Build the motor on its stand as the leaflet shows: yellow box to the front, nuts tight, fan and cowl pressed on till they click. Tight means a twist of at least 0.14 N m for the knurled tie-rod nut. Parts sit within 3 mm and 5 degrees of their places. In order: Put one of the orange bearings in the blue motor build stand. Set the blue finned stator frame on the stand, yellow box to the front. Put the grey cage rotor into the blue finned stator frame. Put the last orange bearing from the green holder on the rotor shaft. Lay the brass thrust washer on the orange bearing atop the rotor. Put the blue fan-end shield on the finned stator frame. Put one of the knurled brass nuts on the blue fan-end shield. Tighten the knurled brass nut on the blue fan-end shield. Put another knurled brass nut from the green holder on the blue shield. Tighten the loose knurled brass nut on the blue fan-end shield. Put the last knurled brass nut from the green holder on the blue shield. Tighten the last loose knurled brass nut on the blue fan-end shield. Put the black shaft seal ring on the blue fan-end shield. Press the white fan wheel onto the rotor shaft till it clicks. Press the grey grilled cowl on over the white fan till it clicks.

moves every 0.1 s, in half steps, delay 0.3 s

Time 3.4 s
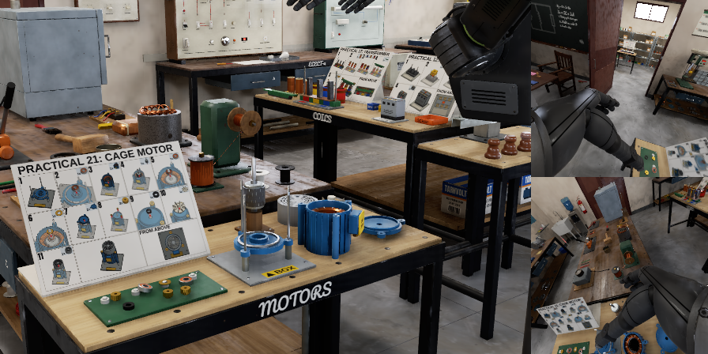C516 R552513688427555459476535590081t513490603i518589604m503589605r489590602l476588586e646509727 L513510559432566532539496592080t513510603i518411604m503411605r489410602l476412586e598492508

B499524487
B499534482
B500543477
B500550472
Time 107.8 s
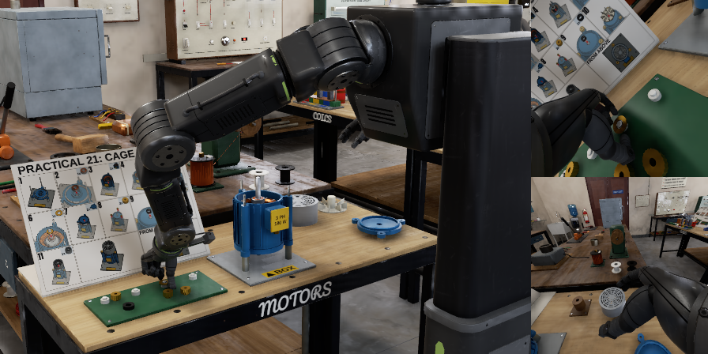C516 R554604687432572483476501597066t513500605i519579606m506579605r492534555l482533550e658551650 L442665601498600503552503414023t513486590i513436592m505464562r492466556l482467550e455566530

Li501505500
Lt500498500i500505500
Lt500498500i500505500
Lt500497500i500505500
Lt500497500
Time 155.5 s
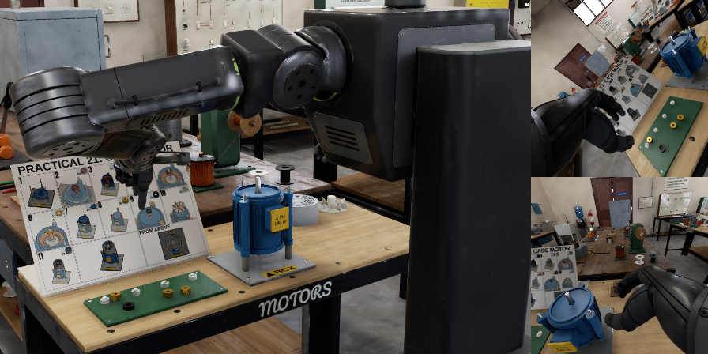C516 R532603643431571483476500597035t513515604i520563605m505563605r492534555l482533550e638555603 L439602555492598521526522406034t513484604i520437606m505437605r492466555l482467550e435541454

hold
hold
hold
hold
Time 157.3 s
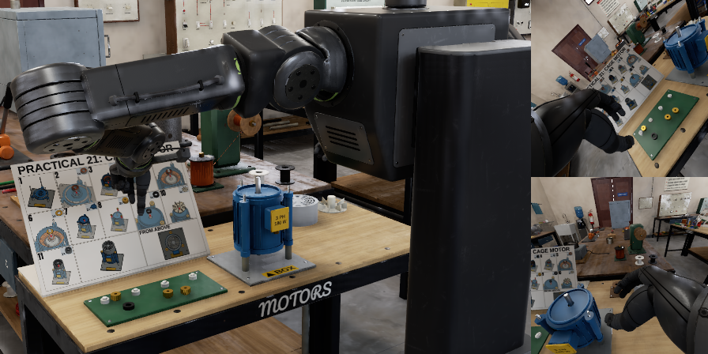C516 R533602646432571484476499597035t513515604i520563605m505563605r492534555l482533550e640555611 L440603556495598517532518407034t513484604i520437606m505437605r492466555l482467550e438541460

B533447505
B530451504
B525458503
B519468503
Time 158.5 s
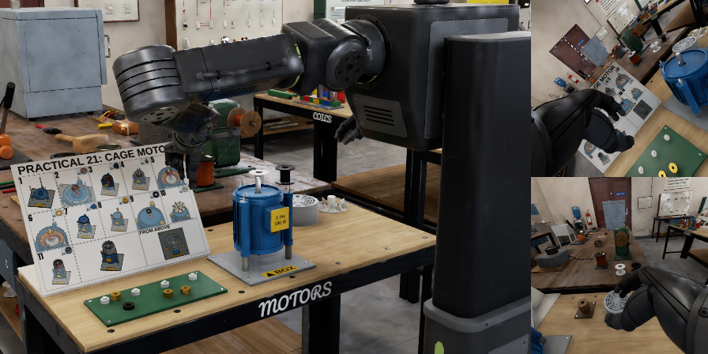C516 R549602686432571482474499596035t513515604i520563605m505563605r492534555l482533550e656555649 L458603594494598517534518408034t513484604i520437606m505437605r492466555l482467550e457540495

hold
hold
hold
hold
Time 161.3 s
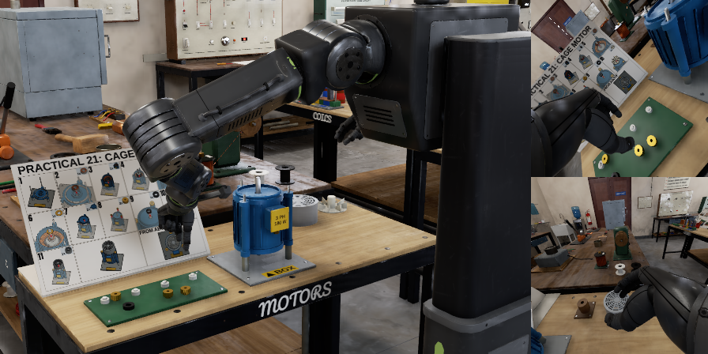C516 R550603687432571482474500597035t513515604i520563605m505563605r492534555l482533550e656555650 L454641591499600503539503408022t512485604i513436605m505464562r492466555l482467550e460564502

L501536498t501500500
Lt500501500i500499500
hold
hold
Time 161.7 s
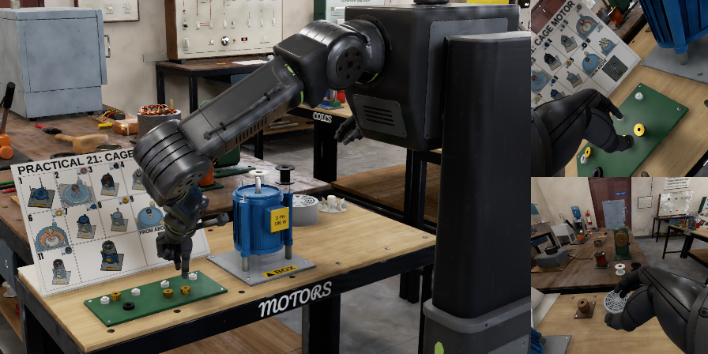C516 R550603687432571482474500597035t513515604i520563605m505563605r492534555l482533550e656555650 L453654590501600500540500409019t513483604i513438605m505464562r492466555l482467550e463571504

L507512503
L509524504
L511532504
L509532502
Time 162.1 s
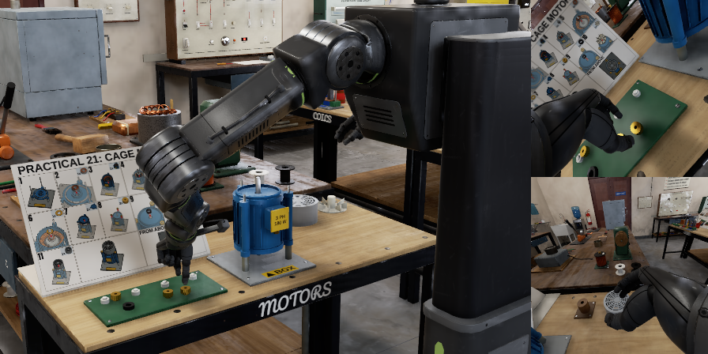C516 R550603687432571482474500597035t513515604i520563605m505563605r492534555l482533550e656555650 L453655590500600500540500409020t513484604i513437605m505464562r492466555l482467550e463572505

L506530501
L504528499
L502518500
hold
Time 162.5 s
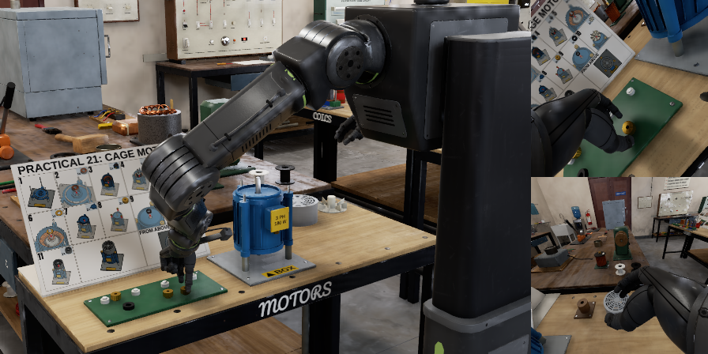C516 R550603687432571482474500597035t513515604i520563605m505563605r492534555l482533550e656555650 L455661591500600500540500409020t513484604i513437605m505464562r492466555l482467550e466576506

hold
hold
Lt500497500i500503500
Lt500495500i500505500
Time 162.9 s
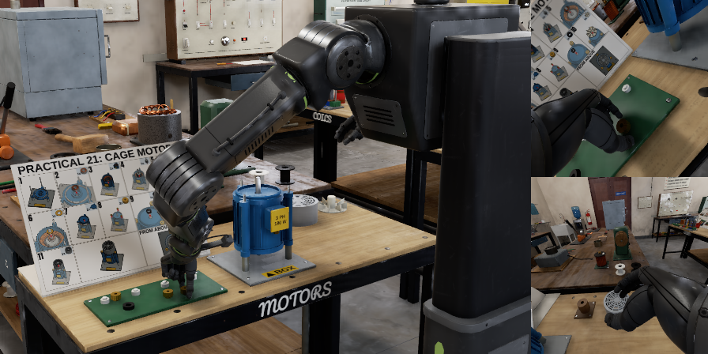C516 R550603687432571482474500597035t513515604i520563605m505563605r492534555l482533550e656555650 L455663591500600500540500409020t513484604i513437605m505464562r492466555l482467550e466578507

hold
Lt500496500i500505500
Lt500496500i500505500
Lt500496500i500505500
Lt500496500i500506500
Lt499500500i500503500
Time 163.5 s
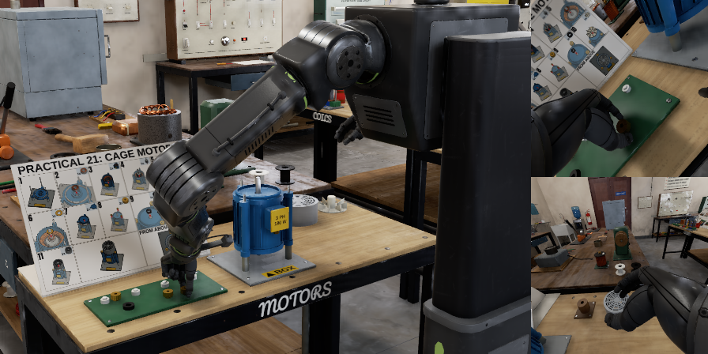C516 R550603687432571482474500597035t513515604i520563605m505563605r492534555l482533550e656555649 L455663591500600500541500409012t513478604i513443606m505464562r492466555l482467550e466578507

Lt500495499i501507498m500500499r500500499
Lt501489497i502512496m500500497r500500497l500500498
Lt501484495i502514495
Lm500500497l501500498
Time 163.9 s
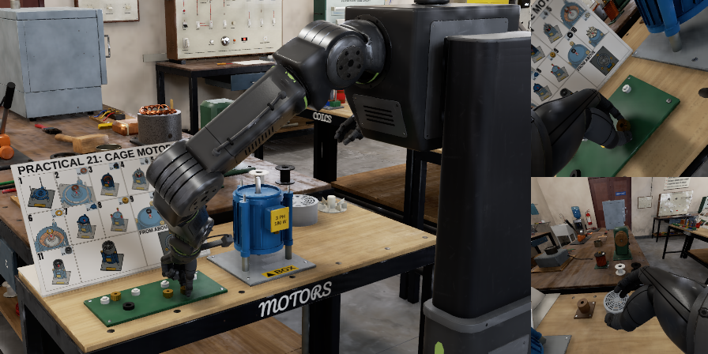C516 R550603687432571482474500597035t513515604i520563605m505563605r492534555l482533550e656555649 L455663591500600500541500409009t513477605i513446606m505464562r492466555l482467550e466578507

Lt501484495i502514495m500500497r500500498l501500498
Lr500500498
Lm500500497r500500498l500500498
hold
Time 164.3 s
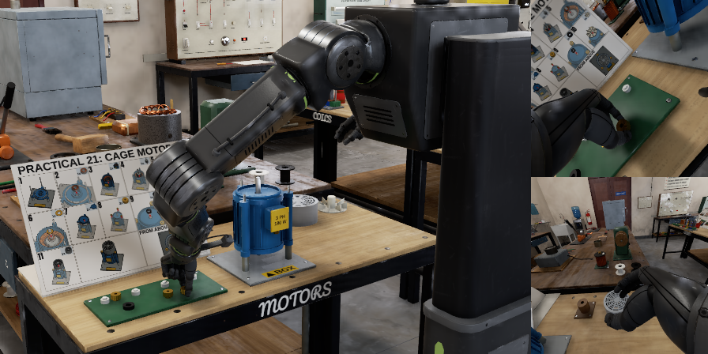C516 R550603687432571482474500597035t513515604i520563605m505563605r492534555l482533550e656555649 L455663591500600500541500409007t513475604i513447605m505464559r492466553l483467548e466578507

Lm500500498r500500498l500500498
L500490498m500500498r500500498
L500472498
L502452501
L509434504m500499499r500499499l500499499e479464490
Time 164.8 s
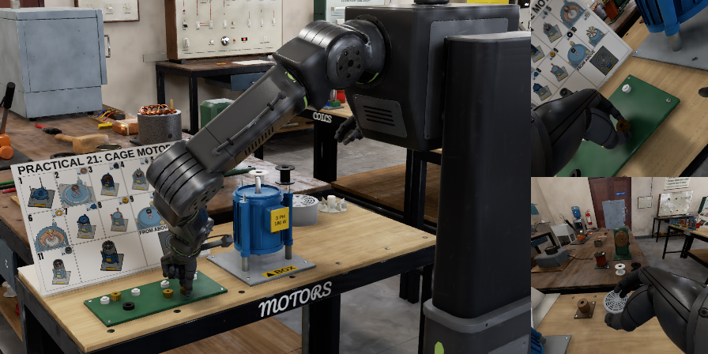C516 R550603687432571482474500597035t513515604i520563605m505563605r492534555l482533550e656555649 L455663591500600500541500409007t513475604i513447605m505463555r492466549l482467545e466578507

L521416512500498500500e477460491
L533394519500496500500
L543380527500494500500
L548372530500494500500t502485495r500499499l500499499
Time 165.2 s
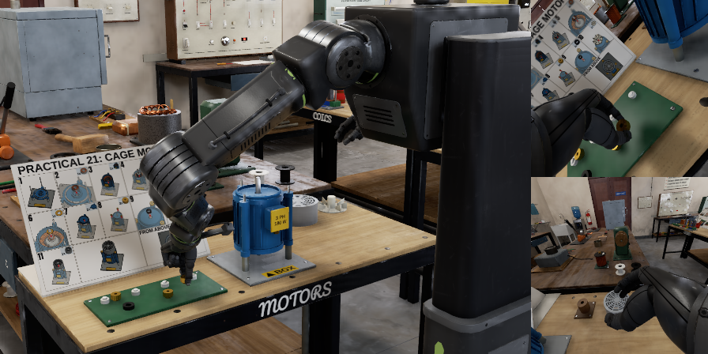C516 R550603687432571482474500597035t513515604i520563605m505563605r492534555l482533550e656555650 L456653592500600500541500409007t513475604i513447605m505463553r492466548l482466544e463572505

L551374533
L554378537498496500500
L558392548500494500500
L565410561500492500500
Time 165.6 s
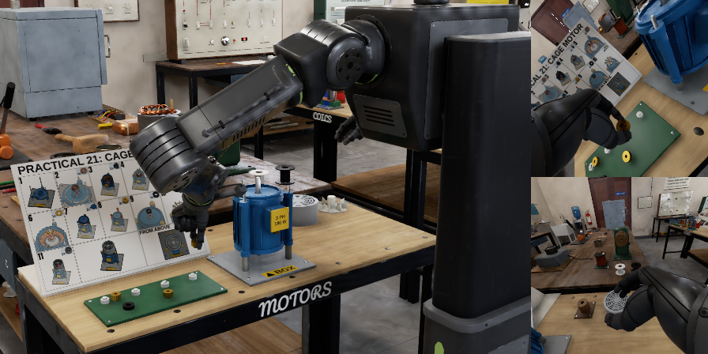C516 R550603687432571482474500597035t513515604i520563605m505563605r492534555l482533550e656555650 L463633597499600500544501410007t513475604i513447605m505462553r492465547l482465543e460567504

L573432577500492500500e508560595
L581450592500492498500e511560625
L579472593500494500500e502534633
L568494579500494500500e493504621
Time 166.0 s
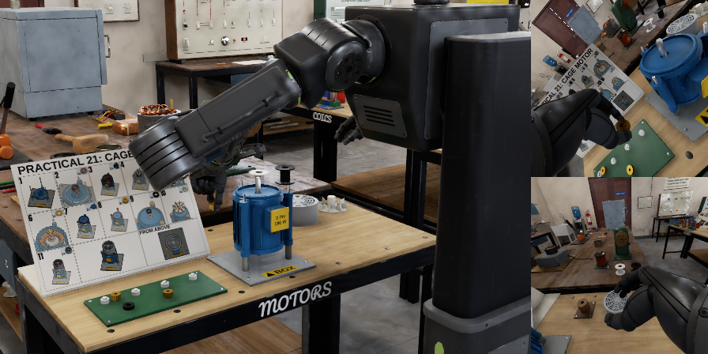C516 R550603687432571482474500597035t513515604i520563605m505563605r492534555l482533550e656555650 L473617606499600500548500412007t513475604i513447605m505462553r492465547l482465543e460572514

L548508555e490486589
L525508527
hold
hold
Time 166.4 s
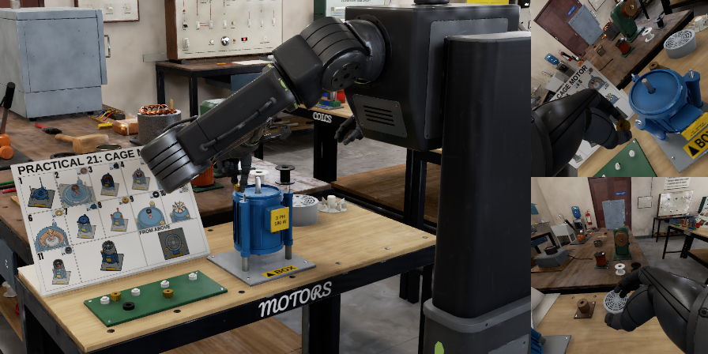C516 R550603687432571482474500597035t513515604i520563605m505563605r492534555l482533550e656555650 L485614621499600500551500414007t513475604i513447605m505462553r492465547l482465543e460575534

hold
hold
hold
L501502498
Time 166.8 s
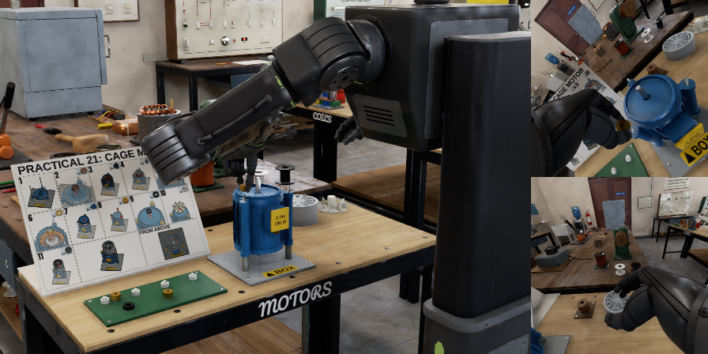C516 R550603687432571482474500597035t513515604i520563605m505563605r492534555l482533550e656555649 L486615622500600500551500414007t513475604i513447605m505462553r492465547l482465543e459574536

L501506498e497494503
L501510496e495490505
L501510496e493488506
L501510498e495492505
L501512498
L500512498
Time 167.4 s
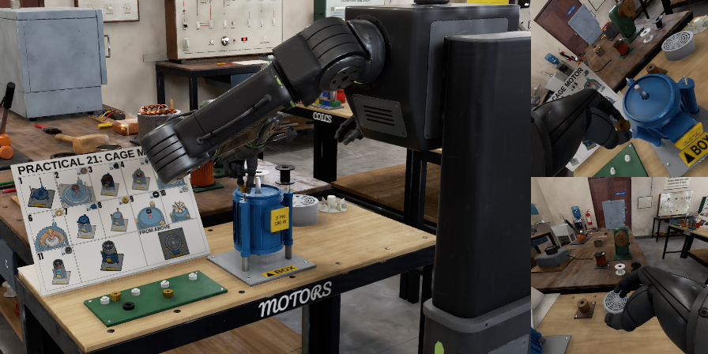C516 R550603687432571482474500597035t513515604i520563605m505563605r492534555l482533550e656555649 L487616622500600500551500414007t513475604i513447605m505462553r492465547l482465543e459573536

L500512498
L500512498
L501512498
L501510498
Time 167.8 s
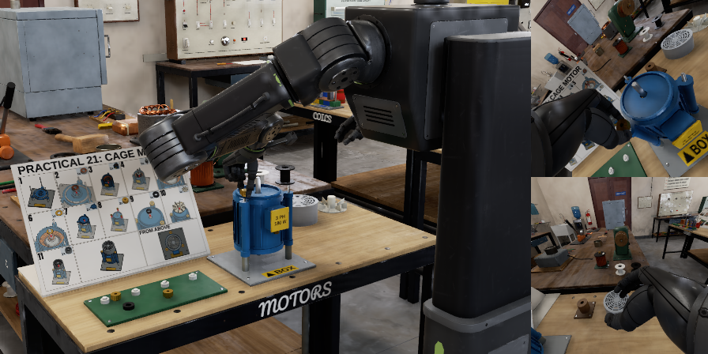C516 R550603687432571482474500597035t513515604i520563605m505563605r492534555l482533550e656555649 L487618622500600500551500414007t513475604i513447605m505462553r492465547l482465543e458573537

hold
hold
hold
L501502498500514500500
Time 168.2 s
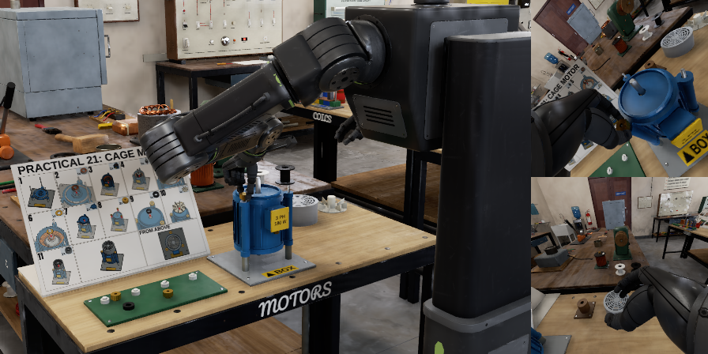C516 R550603687432571482474500597035t513515604i520563605m505563605r492534555l482533550e656555649 L487620622500600500551500414007t513475604i513447605m505462553r492465547l482465543e459574536

L501502498500528500500
L500502498500540500500
L500502498500544500500
L500502498500546500500
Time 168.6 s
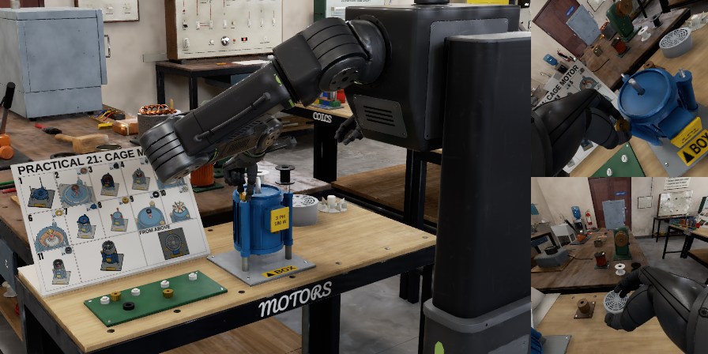C516 R550603687432571482474500597035t513515604i520563605m505563605r492534555l482533550e656555649 L487620622499600500546500411007t513475604i513447605m505462553r492465547l482465543e458573535

L500502498500546500500
L500502498500544500500t500485496r499499500
L501502498500544498500
L501502498500544498500
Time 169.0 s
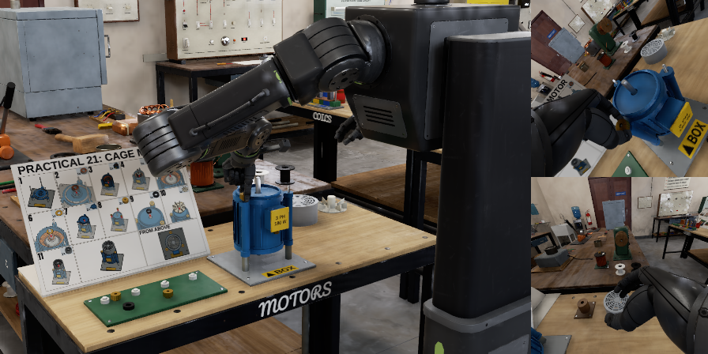C516 R550603687432571482474500597035t513515604i520563605m505563605r492534555l482533550e656555649 L487620622499600500521500402007t514475604i513447605m505462553r492465547l482465543e456569532

L501502498500546500500
L501502498500546500500
L501502498500544500500e489472507
L500502498500530500500
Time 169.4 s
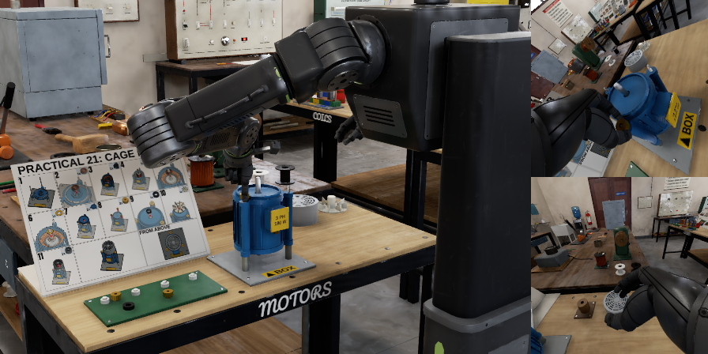C516 R550603687432571482474500597035t513515604i520563605m505563605r492534555l482533550e656555649 L487620622500600500496500400007t513475604i513447605m505462553r491464547l482465543e454565531

hold
hold
hold
hold
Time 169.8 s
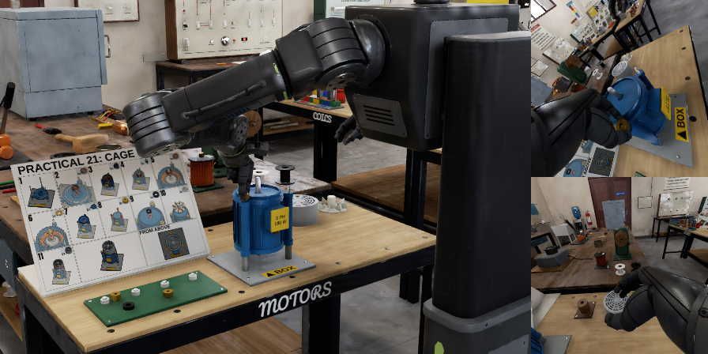C516 R550603687432571482474500597035t513515604i520563605m505563605r492534555l482533550e656555649 L487620622499600500476500403007t513475605i513447605m505462553r491464547l482465543e453561532

L500500498
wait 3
L500498498
hold
hold
L501500498
Lt500489497i502510497
Lt500497499i500503499
Lt500501500i500499500
Lt500501500i500499500
Lt500502500i500499500
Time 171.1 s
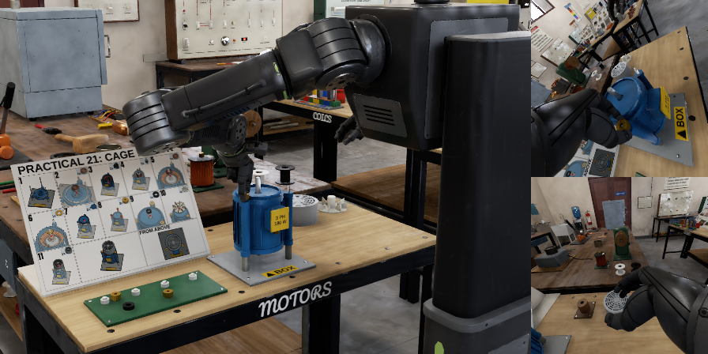C516 R550603687432571482474500597035t513515604i520563605m505563605r492534555l482533550e656555649 L487620622499600500476500403010t513476605i513446605m505462553r491464547l482465543e453561532

Lt500502500i500498500
Lt500506500i500493500m500500502r500500501l500500501
Lt500507500i500490500l500501503
Li499490500m500501506r500502506l500501504
Lt499502500i499490501m500501506l500501504
Lm500500506r500501505l501501504
Li499491501m500500502r500501502
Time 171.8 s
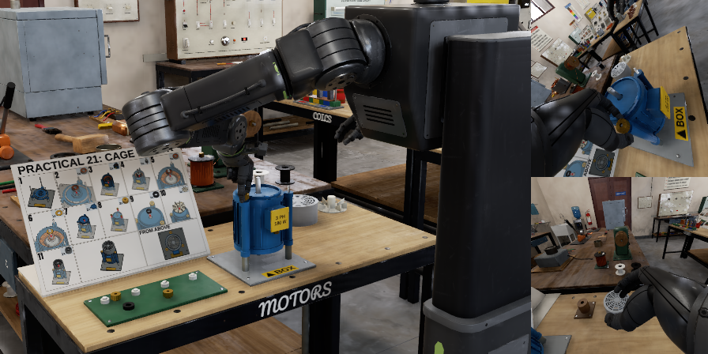C516 R550603687432571482474500597035t513515604i520563605m505563605r492534555l482533550e656555649 L487620622499600500476500403018t513483605i513442605m505463555r491464548l482466545e453561532

Li499491501m500500502r500500502
Li499490501l500500501
Li499489501
hold
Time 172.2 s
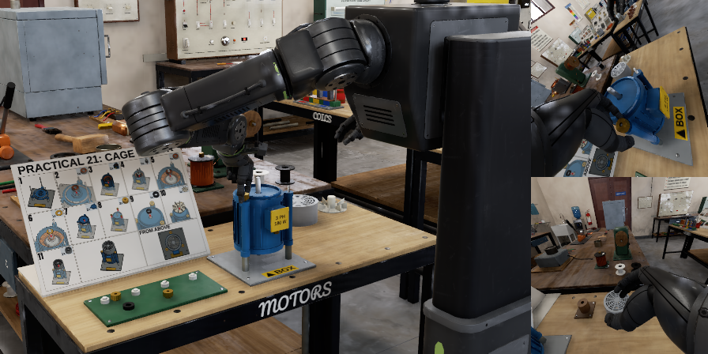C516 R550603686432571482474500597035t513515604i520563605m505563605r492534555l482533550e656555649 L486620621499600500476500403019t512484605i513441605m505464562r491466555l482467550e452561532

Li498488501
hold
Li498487501
hold
Li498486500
L503498497i498485500
L510494489
L514492482i499485500
L513494478i499489500
L509496477i501501500
L502498475i501509501
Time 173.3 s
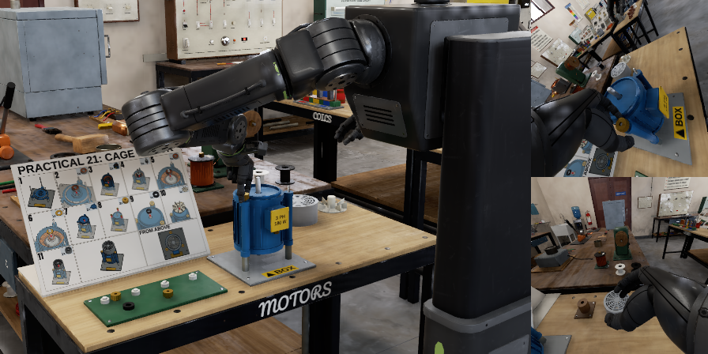C516 R550603687432571482474500597035t513515604i520563605m505563605r492534555l482533550e656555650 L487619620499600500476500403022t512484605i512435605m505464562r491466555l482467550e452561530

L499498478i501510500
L493500479
L490500484
L486500485i500507500
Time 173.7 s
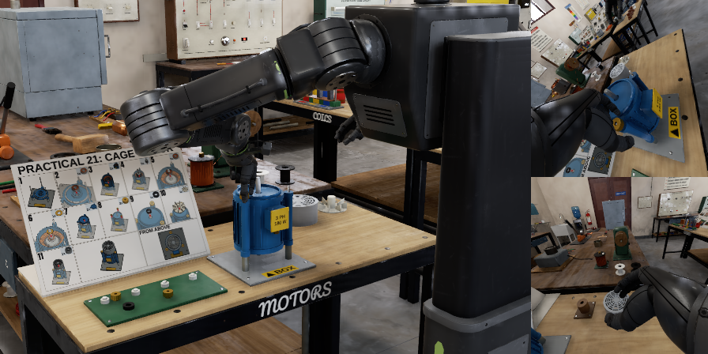C516 R550603687432571482474500597035t513515604i520563605m505563605r492534555l482533550e656555649 L489619617499600500476500403023t512484605i512433606m505464562r491466555l482467550e452560527

L481500488i500509500
L477500489500500500500i499511499
L474502494i499512499
L471502500i497514498
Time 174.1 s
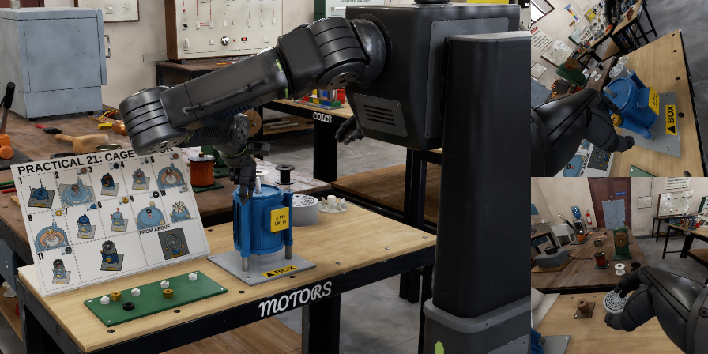C516 R550603687432571482474500597035t513515604i520563605m505563605r492534555l482533550e656555649 L488619615500600500475500403024t512484605i514430606m505464562r491466555l482467550e452559525

L470502505i496515498
L469502509i495516497
L468502514i494516497
L469502517i493517496
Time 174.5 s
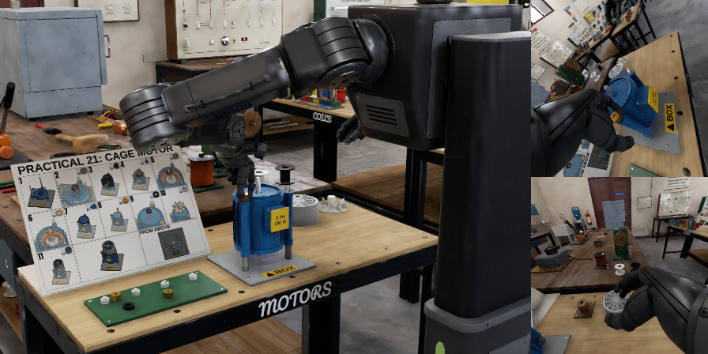C516 R551603687431570482474500597035t513515604i520563605m505563605r492534555l482533550e656555650 L487619614500600500474500404024t512484605i518431606m505464562r491466555l482467550e452558525

L472502519i493517496
L475502518i493517496
L486504511i496522496
L507500504i500516497
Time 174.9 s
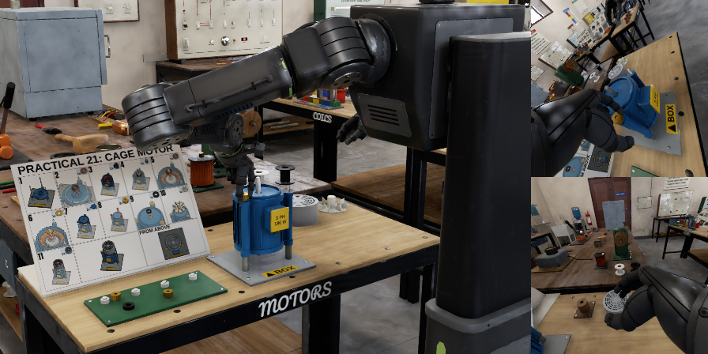C516 R551603686431570482474499597035t513515604i520563605m505563605r492534555l482533550e656555650 L486619616501600500473500404023t512484605i518432606m505464562r491466555l482467550e452558527

L523496503
L527496502i498501500
L529500500i497498500
L534500494i497495501
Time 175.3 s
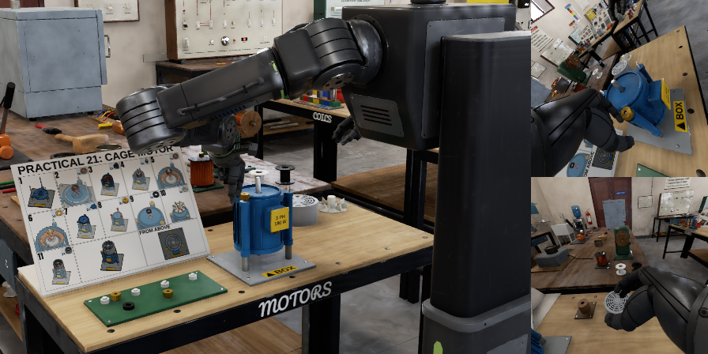C516 R549603687432571482474500596035t513515604i520563605m505563605r492534555l482533550e656555649 L482619619500600500476500403015t512484605i513449603m505464562r491466555l482467550e452559528

L537500489i496492502
L540500487i496490502
L541500484i496489502
L541502482i496489501
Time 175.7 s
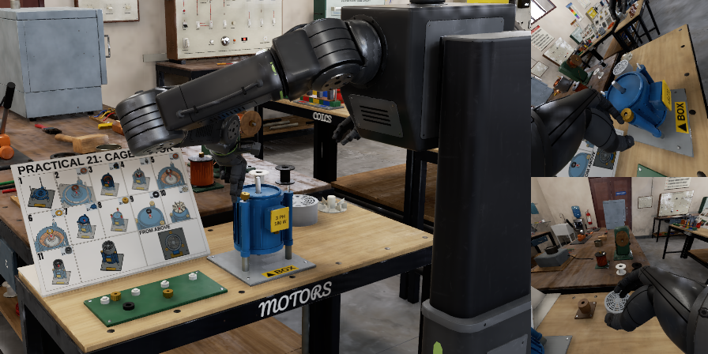C516 R548603686432571482474500596035t513515604i520563605m505563605r492534555l482533550e656555649 L483619619499600500477500403015t512484605i513450603m505464562r491466555l482467550e452560528

L539502481i496488501
L537502481i497489500
L533502482i497490500
L529502485i498492500
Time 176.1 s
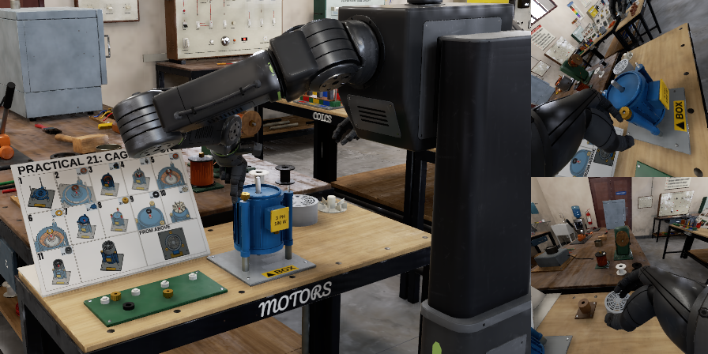C516 R548603686432571482474500596035t513515604i520563605m505563605r492534555l482533550e656555649 L483619617498600501479500402018t512484605i512442605m505463562r491466555l482467550e452559526

L524502488i499494500
L519502492i499497500
L514502497i500499500
L511502502i500501501
